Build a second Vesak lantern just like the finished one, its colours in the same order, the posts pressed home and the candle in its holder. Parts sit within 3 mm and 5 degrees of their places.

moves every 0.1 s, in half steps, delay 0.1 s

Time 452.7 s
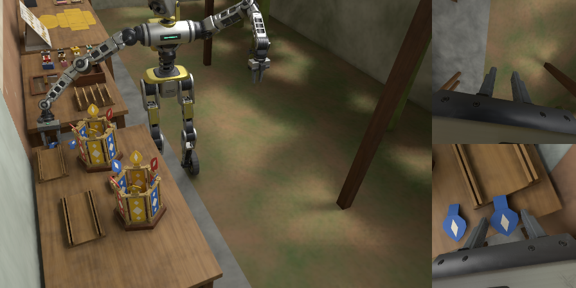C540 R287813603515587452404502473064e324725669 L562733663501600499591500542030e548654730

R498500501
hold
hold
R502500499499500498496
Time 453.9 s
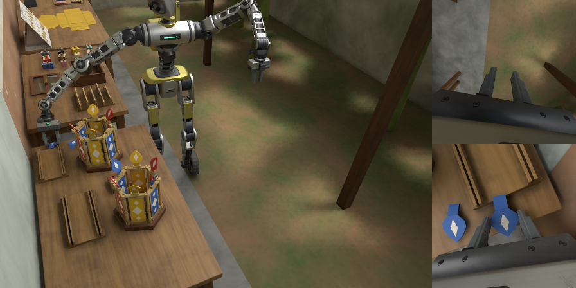C540 R287813603515586452404502473053e325726669 L562733663501600499591500542030e548654730

R500500500500500500505
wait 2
R500498500
R500492500
R500484500
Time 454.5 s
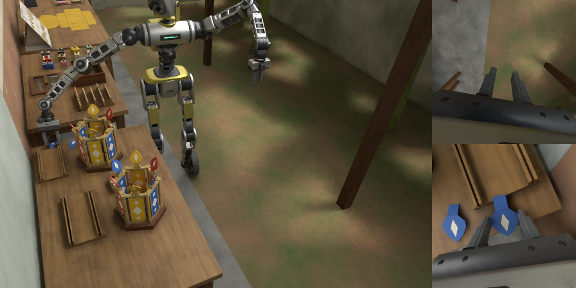C540 R287813603515586452404502473053e324726669 L562733663501600499591500542030e548654730

R498476501
R501470502502500499500
R503464501505498497500
R505458502510500493500
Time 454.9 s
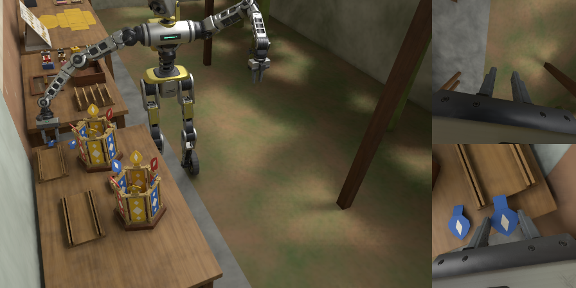C540 R287808603515587452404502473053e320719671 L562733663501600499591500542030e548654730

R505452502515500490500
R506450503519504488500
R506450503523510488500
R507452505525514487500
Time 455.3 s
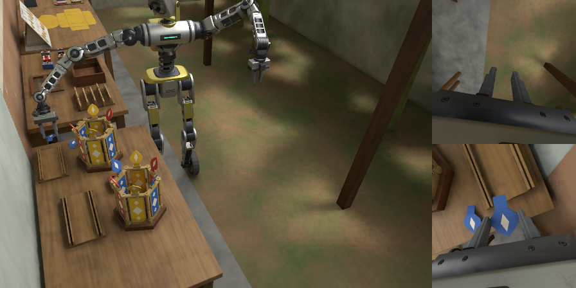C540 R288798604520590461404511474053e318711671 L562733663501600499591500542030e548654730

R507452505525516487500
R509456504522518486500
R510458502520520487500
R513460500521522489500
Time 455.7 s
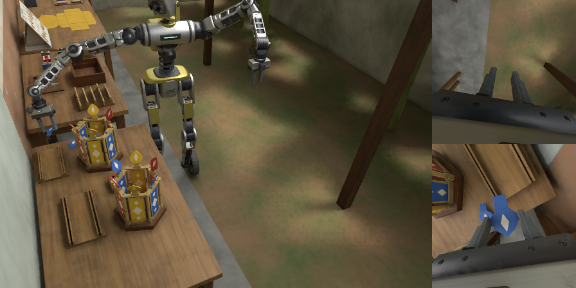C540 R290788604525593474403523489053e317707669 L562733663501600499591500542030e548654730

R519460497521522489500
R522462495519522488500
R526464493516524487500
R530466493516524487500
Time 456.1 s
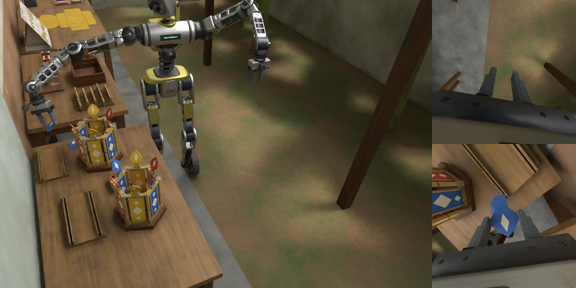C540 R293780604530594483406532508053e318704667 L562733663501600499591500542030e548654730

R532466492519524488500
R531466490519524488500
R535466488516524487500
R537468489516524487500
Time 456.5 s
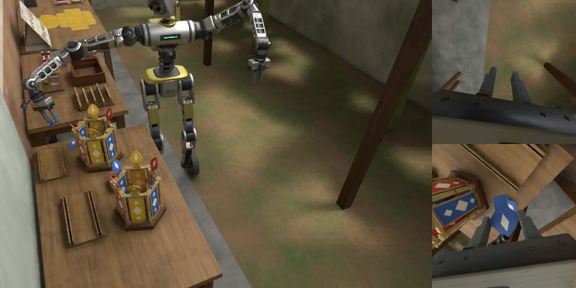C540 R299773602536593489412537530053e318703666 L562733663501600499591500542030e548654730

R539468488516524487500
R538470487516524487500
R540470486516524487500
R543470487515526490500
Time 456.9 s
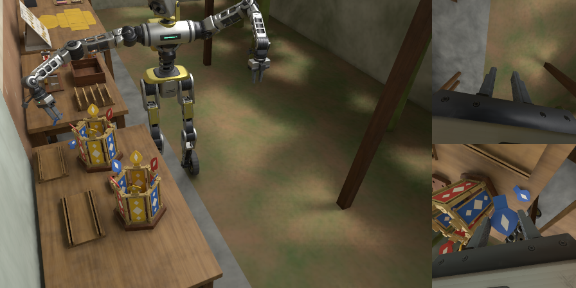C540 R307766600542590493423540549053e319702665 L562733663501600499591500542030e548654730

R543470487515526490500
R542472485516526487500
R543474484515524485500
R545474483516524487500
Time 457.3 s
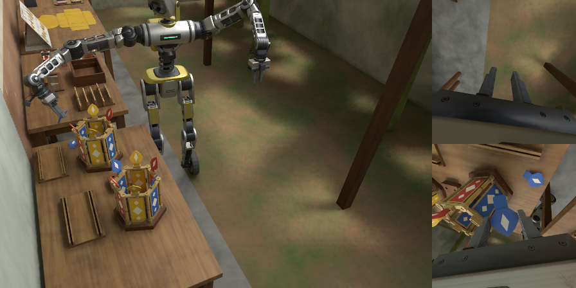C540 R316759597549587494437539567053e319701665 L562733663501600499591500542030e548654730

R545472483516524487500
R547474482514524488500
R550474483513524486500
R550474483515526485500
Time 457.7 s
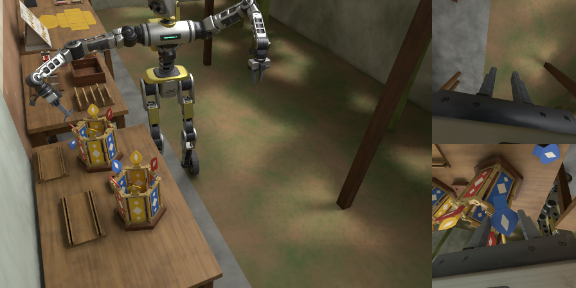C540 R326754593556583495454536581053e320701664 L562733663501600499591500542030e548654730

R550474483515526485500
R552476484515524485500
R554476483515522485500
R555478480514524484500
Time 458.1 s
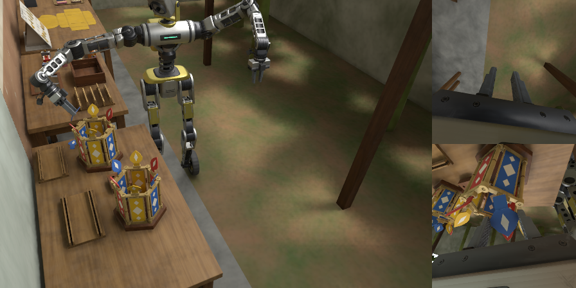C540 R337749589563578493473530592053e320701663 L562733663501600499591500542030e548654730

R557480479514524484500
R559482478514522484500
R563482478513522482500
R565484477513522482500
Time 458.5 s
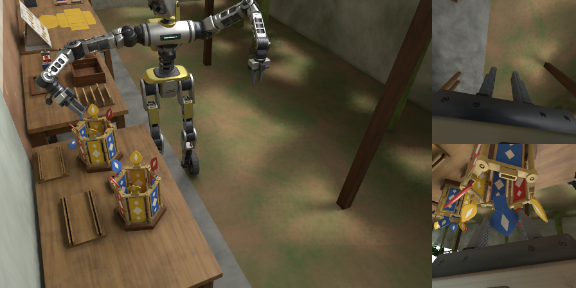C540 R349744585570571489493522597053e320701662 L562733663501600499591500542030e548654730

R566486474513522482500
R567492473514522484500
R568496475514522484500
R567500476513520486500
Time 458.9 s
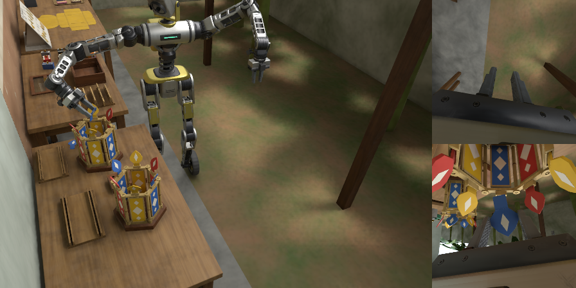C540 R363741580576563484511512599053e322703661 L562733663501600499591500542030e548654730

R565506477511518487500
R556516482509512491500
R539526488507508492500
R521528493504506495500
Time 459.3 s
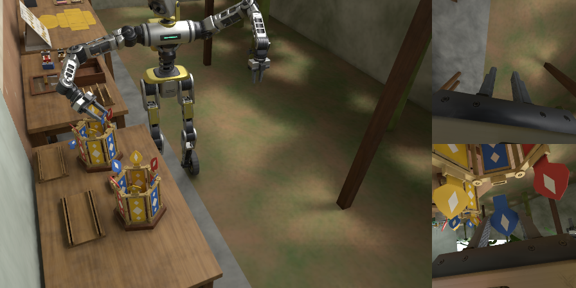C540 R376743575579557479524502597053e324706658 L562733663501600499591500542030e548654730

R510526497503502496500
R504518500
R501512502500500500500
hold
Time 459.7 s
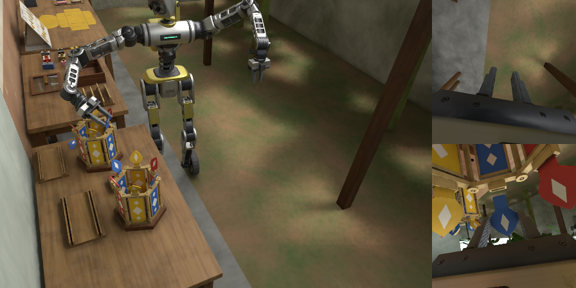C540 R380748574581555479526498597053e326708657 L562733663501600499591500542030e548654730

R498502501
hold
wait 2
R500502500
hold
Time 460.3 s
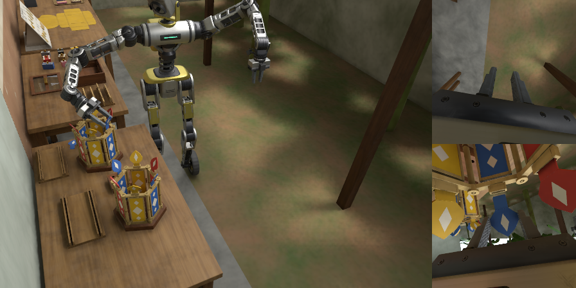C540 R379749574580556479526499596053e325708657 L562733663501600499591500542030e548654730

hold
R498502501
R498504501
R498506501
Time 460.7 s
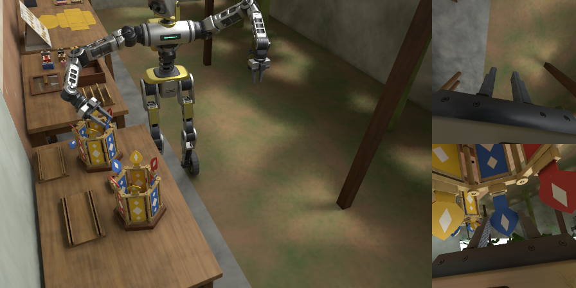C540 R379749575580556479526499596053e325709657 L562733663501600499591500542030e548654730

hold
R500504500
hold
R500502500
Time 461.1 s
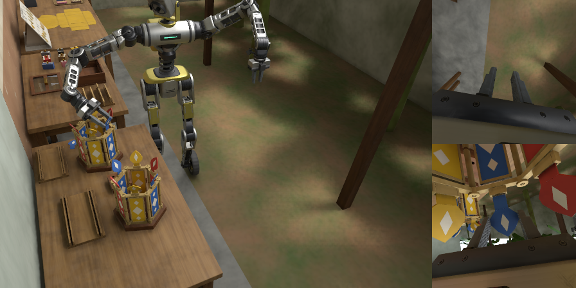C540 R379750575580556479526499596053e325709657 L562733663501600499591500542030e548654730

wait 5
R500502500
hold
R500504500
R500504500
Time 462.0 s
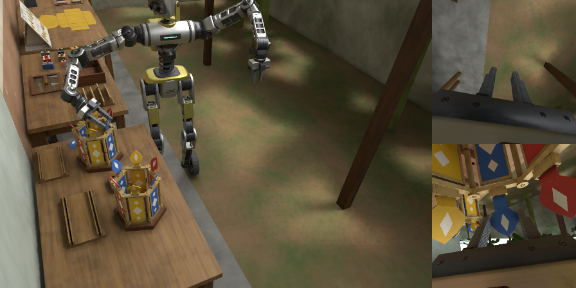C540 R379751575580556479526499596053e326709657 L562733663501600499591500542030e548654730

hold
hold
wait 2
R500502500
R500504500
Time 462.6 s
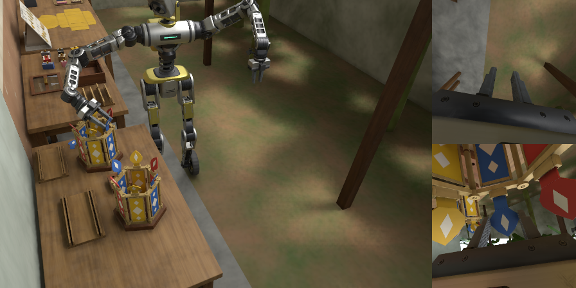C540 R379751575580556479526499596053e326709657 L562733663501600499591500542030e548654730

R500506500
R500506500
R500506500
R500506500
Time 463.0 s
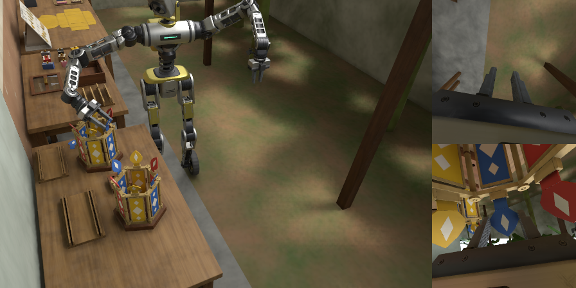C540 R379752575580556479526499596053e326709657 L562733663501600499591500542030e548654730

R500506500
R500506500
R500506500
hold
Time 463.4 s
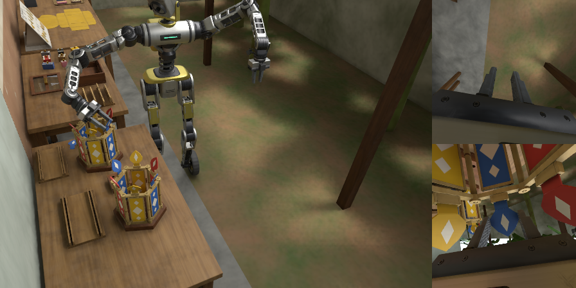C540 R379754575580556479526499596053e326710657 L562733663501600499591500542030e548654730

R500502500
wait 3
R500502500500500500514
R500502500500500500511
hold
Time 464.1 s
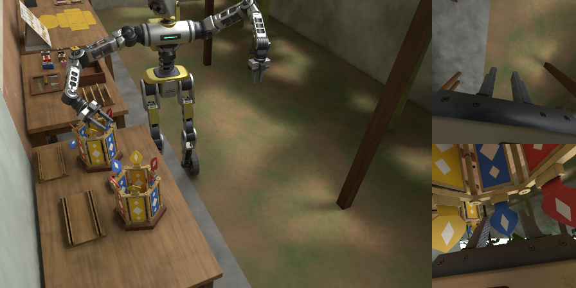C540 R379754575580556479526499596066e326710657 L562733663501600499591500542030e548654730

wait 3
R498496501
R495492503
R488484504
R484476504
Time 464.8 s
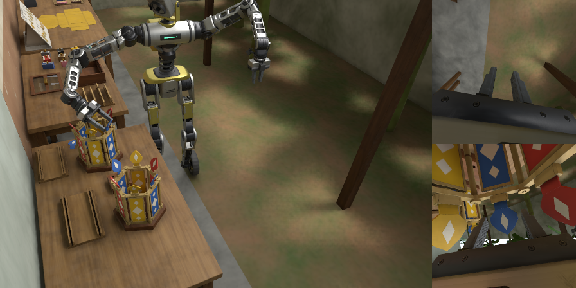C540 R378753575580556479526499596064e326710657 L562733663501600499591500542030e548654730

R481464503
R482456505499498503500
R483444507498492505500
R483438511498488505500
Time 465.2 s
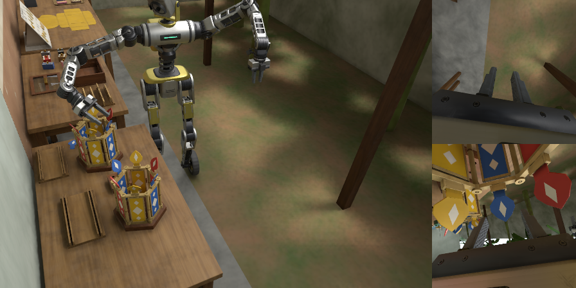C540 R375745576580556479525499597064e324707659 L562733663501600499591500542030e548654730

R481440519498480508500
R476448528496474509500
R473462535497470511500
R469480539495468512500
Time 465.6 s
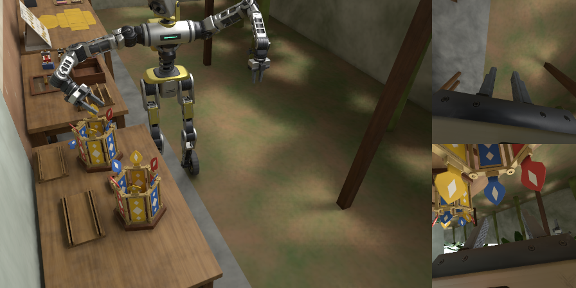C540 R370733581579561490510503599064e323703658 L562733663501600499591500542030e548654730

R465492541494468514500
R462498538495468516500
R460500535495470521500
R459500533492472523500
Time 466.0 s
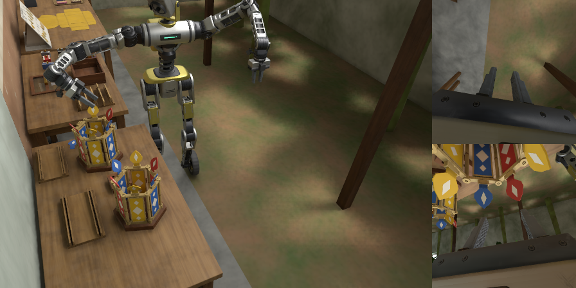C540 R362731589572569505486507599064e323701658 L562733663501600499591500542030e548654730

R458500531490474523500
R457500530490474523500
R459502526490474523500
R458502522487474523500
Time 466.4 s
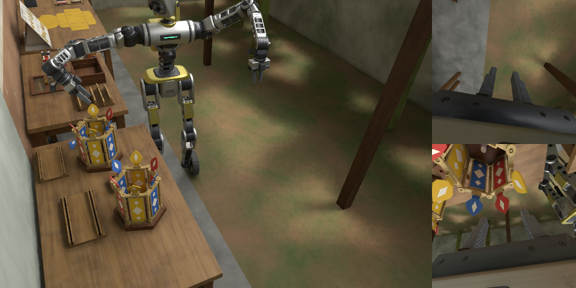C540 R353731595557581513466510593064e322699659 L562733663501600499591500542030e548654730

R458504520487476523500
R457506518485476524500
R458510515484476522500
R458514515484476522500
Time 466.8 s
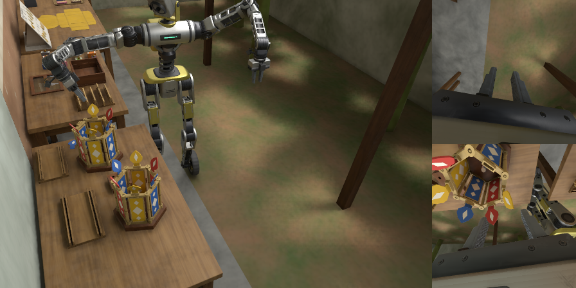C540 R344732599540591512448512584064e320697663 L562733663501600499591500542030e548654730

R459518513482476521500
R460520510482476521500
R462522509482476521500
R464526508481476519500
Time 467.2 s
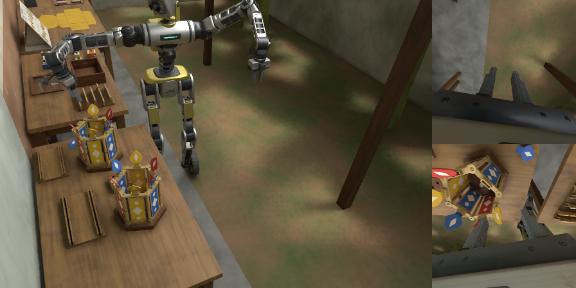C540 R336736602524597506432512572064e316694669 L562733663501600499591500542030e548654730

R463530506478478518500
R464532505478478518500
R466534504478478518500
R467536502477478517500e488486541
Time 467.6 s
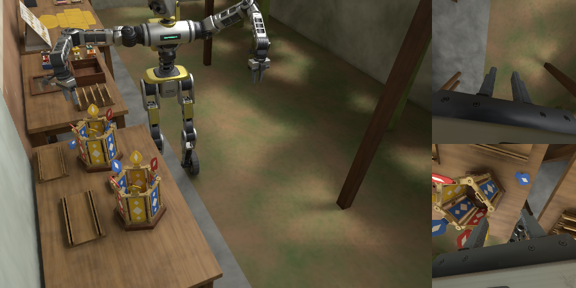C540 R328743603510599493419512557064e313690677 L562733663501600499591500542030e548654730

R469538501476478515500
R471540502476476515500
R472544503476476515500
R473546501475478513500
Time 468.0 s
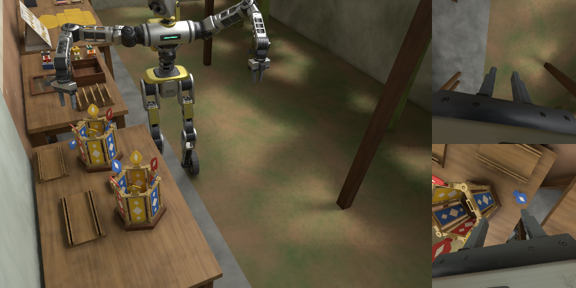C540 R322751604501597477409510540064e311687686 L562733663501600499591500542030e548654730

R476548501475478513500
R479552502474476511500
R479556502473476510500
R480560501473478510500
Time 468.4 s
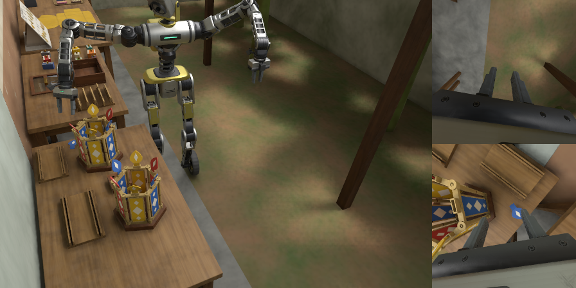C540 R317762604498592460403508522064e310684692 L562733663501600499591500542030e548654730

R483564502475476509500
R488568504474476507500
R490572507476476506500
R492574511480476504500
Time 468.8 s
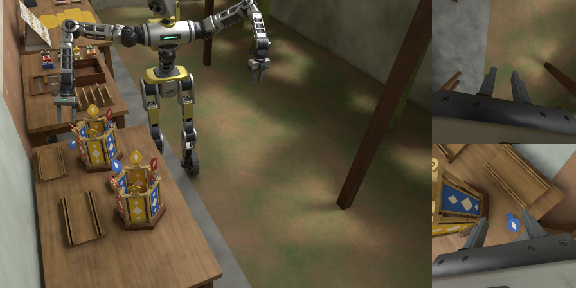C540 R314776605501582443400504504064e310684692 L562733663501600499591500542030e548654730

R494574510485476506500
R496576509488478504500
R500572509495482503500
R503568510498488501500
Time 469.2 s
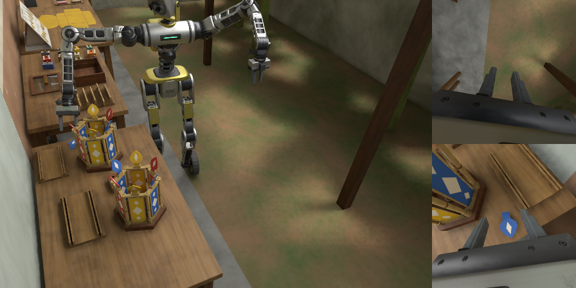C540 R313792607509577436401501487064e311689683 L562733663501600499591500542030e548654730

R502556504500494500500
R499544503501496502500
R498528501
R498518501
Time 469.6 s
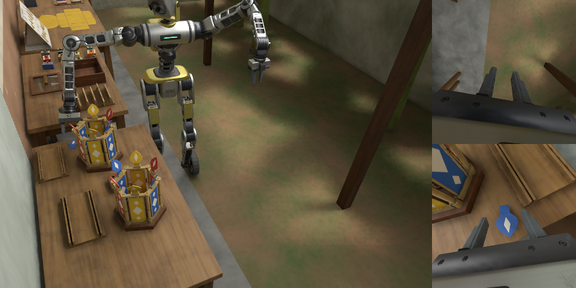C540 R313803608512577437402500482064e313697676 L562733663501600499591500542030e548654730

hold
R499502498
hold
hold
R500502500
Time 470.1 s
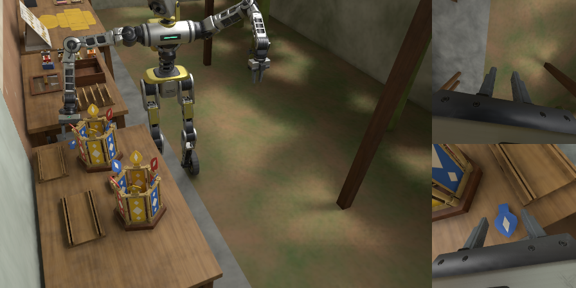C540 R313805608511577437402500482064e314698674 L562733663501600499591500542030e548654730

R500506500
R501512502500502500500
R501518502
R501522502
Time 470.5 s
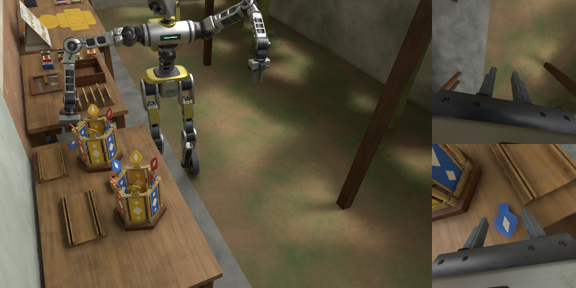C540 R313807608511577437402500483064e314699674 L562733663501600499591500542030e548654730

R498522501
R500520500
R498516501
R500512500
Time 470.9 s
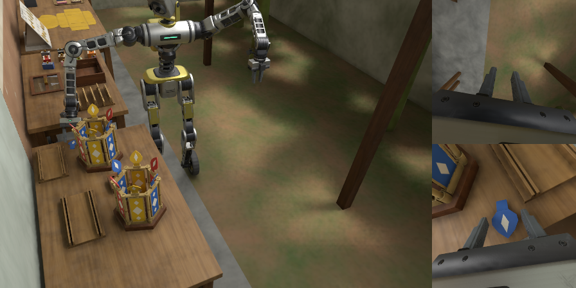C540 R313811608511577437402500483064e316703672 L562733663501600499591500542030e548654730

R500508500
R500506500
R500504500499500498500
hold
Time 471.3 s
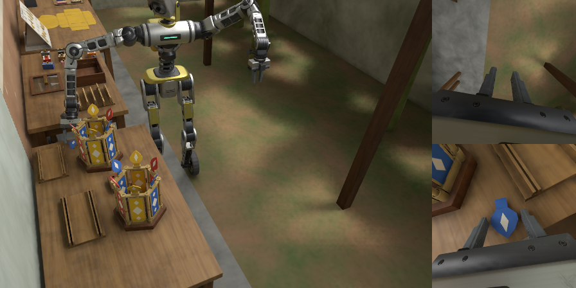C540 R313813609511577437401500483064e316705671 L562733663501600499591500542030e548654730

hold
R500500500
hold
R500500500500500500496
hold
